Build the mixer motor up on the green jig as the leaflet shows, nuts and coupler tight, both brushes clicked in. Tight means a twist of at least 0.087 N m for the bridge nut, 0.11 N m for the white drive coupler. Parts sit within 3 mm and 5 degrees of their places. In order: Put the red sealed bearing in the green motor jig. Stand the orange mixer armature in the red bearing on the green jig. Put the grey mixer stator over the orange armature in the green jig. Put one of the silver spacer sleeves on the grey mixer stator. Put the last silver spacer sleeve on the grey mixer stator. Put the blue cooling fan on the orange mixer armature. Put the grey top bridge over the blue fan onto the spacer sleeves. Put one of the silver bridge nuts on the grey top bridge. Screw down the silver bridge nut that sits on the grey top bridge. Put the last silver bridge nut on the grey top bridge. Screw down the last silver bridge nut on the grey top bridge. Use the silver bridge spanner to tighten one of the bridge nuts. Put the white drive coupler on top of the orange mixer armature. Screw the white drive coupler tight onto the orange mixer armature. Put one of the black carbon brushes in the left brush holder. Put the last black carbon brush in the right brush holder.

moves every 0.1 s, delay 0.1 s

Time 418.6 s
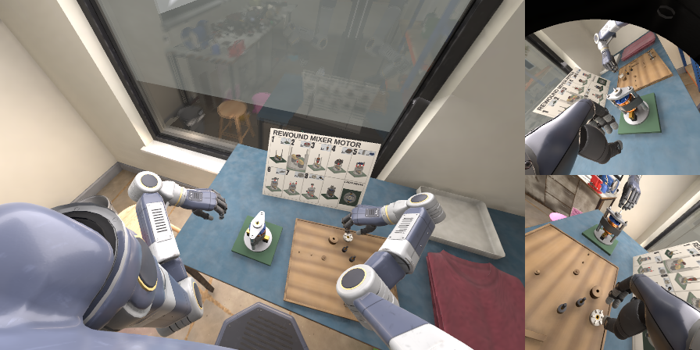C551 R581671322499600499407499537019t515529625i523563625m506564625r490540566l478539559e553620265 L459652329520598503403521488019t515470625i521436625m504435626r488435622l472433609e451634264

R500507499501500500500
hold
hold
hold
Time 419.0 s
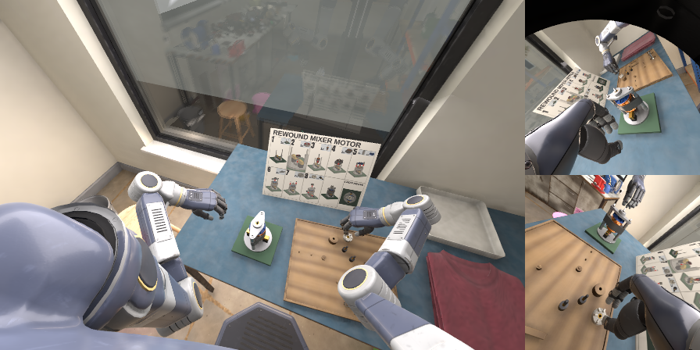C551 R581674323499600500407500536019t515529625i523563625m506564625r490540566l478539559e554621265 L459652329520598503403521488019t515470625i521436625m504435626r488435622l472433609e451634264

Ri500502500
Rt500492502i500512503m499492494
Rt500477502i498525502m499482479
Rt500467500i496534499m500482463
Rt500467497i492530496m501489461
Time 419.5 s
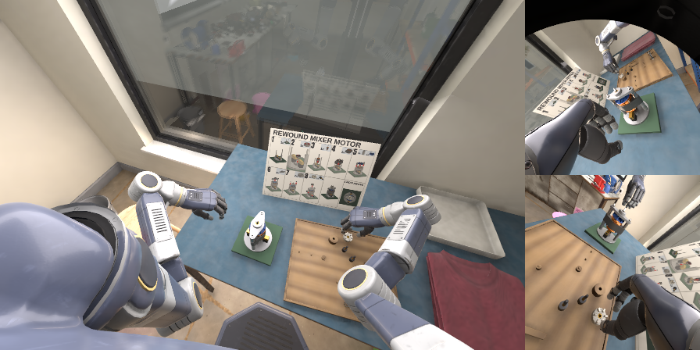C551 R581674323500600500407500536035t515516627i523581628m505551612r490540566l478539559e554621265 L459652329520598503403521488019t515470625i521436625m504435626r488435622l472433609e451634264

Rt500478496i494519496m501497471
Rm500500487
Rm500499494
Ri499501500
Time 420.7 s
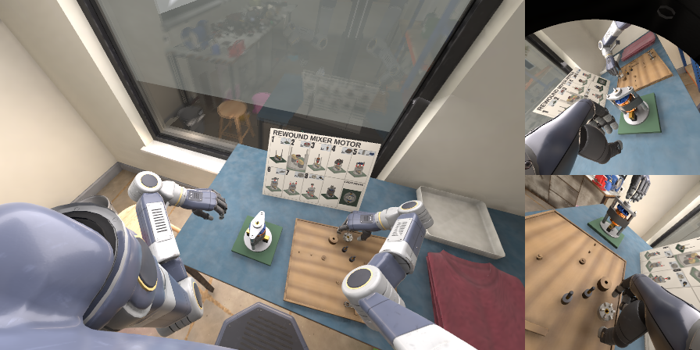C551 R582683323499600500407500536036t515512624i515583626m506543575r490540566l478539559e556621265 L459652329520598503403521488019t515470625i521436625m504435626r488435622l472433609e451634264

R500507500i500497500
R500504499500500500500t500498500
Rt500503500i500493500m500500499
Rt501511499i501486498m500500497r500500497l501500498
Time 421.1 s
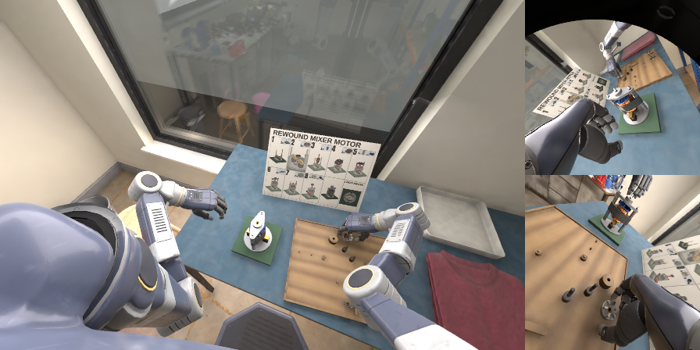C551 R582685323500600500407500536033t515513624i515579625m506543575r490540566l478539559e557621265 L459652329520598503403521488019t515470625i521436625m504435626r488435622l472433609e451634264

Rt501518498i502482497
Rt500501500i500498500m500500501r500500501l500500501
Rt499497500
Rt500501500i500499500m500500501r500500502l500500501
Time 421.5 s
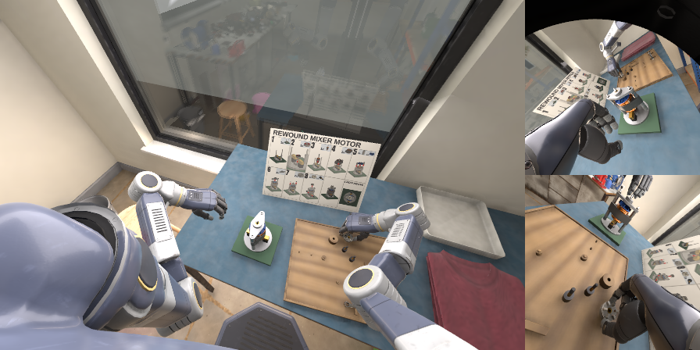C551 R582685323500600499407500536018t516523624i516569625m506543573r490540565l479539559e556621265 L459652329520598503403521488019t515470625i521436625m504435626r488435622l472433609e451634264

Rt501510498i501491498m500500498r500501498l500500498
Rt501514497i501487497m500500497r500500497l501500497
Rt501512498i501489498m500500497r500500497
Rt500511498i501489498m500500497r500500497l501501497
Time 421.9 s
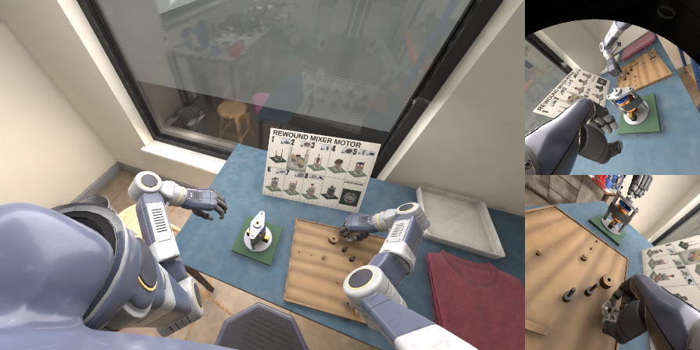C551 R582685323500600499407500536015t516525623i516567624m506543571r490540564l479539557e556621265 L459652329520598503403521488019t515470625i521436625m504435626r488435622l472433609e451634264

R500495499t500511498m500500497r500500497
R500491500t500512498i501488497m500500497r500500497l500500498
R497489500500499500500t501513497i502487496m500500497r500500497l500500498e496498504
R495488499500497500500
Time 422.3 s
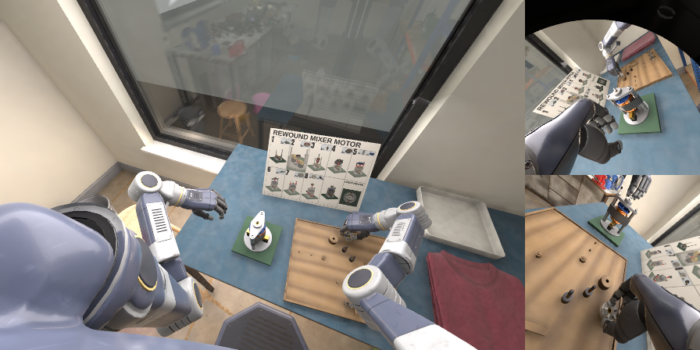C551 R582683323500600500407500536015t515525624i515566625m506543568r490540560l479540555e556621265 L459652329520598503403521488019t515470625i521436625m504435626r488435622l472433609e451634264

R488486498500493500500m500500497r500501497l500501498
R481483499500490500500
R471480499500488500500
R464477499500485500500i501488497m500501498r500501499l500501499
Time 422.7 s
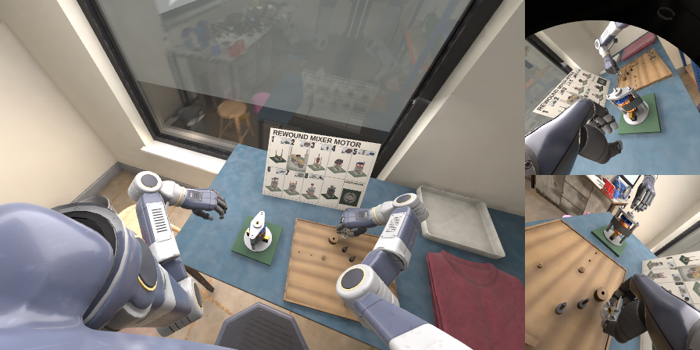C551 R575676323500600500403500525015t515525624i516566625m506543565r490541557l479541552e553620265 L459652329520598503403521488019t515470625i521436625m504435626r488435622l472433609e451634264

R459476500500483500500
R457476500500482501500
R456476499499482501500m500501499r499501499l500501499e482496504
R456478497499482500500e482495503
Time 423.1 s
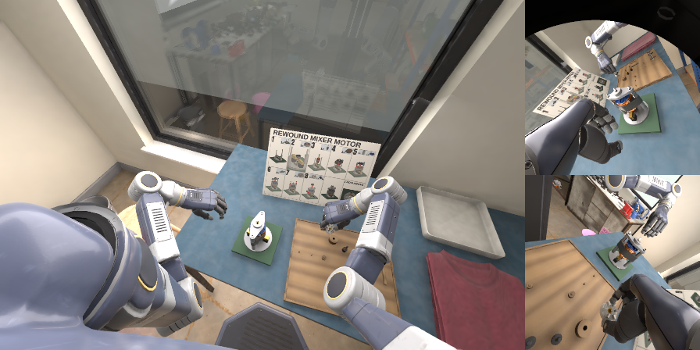C551 R557666324500600500400500498015t515525624i516566625m506544563r490542557l478542552e546621265 L459652329520598503403521488019t515470625i521436625m504435626r488435622l472433609e451634264

R462482497500485500500e488497501
R471485498500488501500e503501498
R476486498500490501500e519505497
R473486498500489501500e523504499
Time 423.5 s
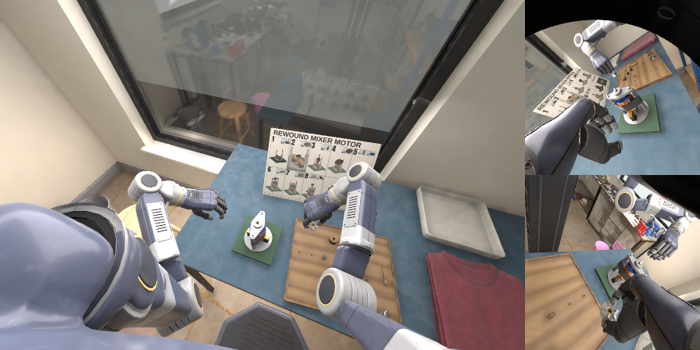C551 R541658324501600500403501476015t515525624i516566625m506545562r490542556l478542551e542620265 L460652329521598503403521488019t515470625i521436625m504435626r488435622l472433609e451634264

R463484498500485501500e518498506
R455481499500483501500e510491513
R453481499500482501500e500487517
R453482500500483501500e491484520
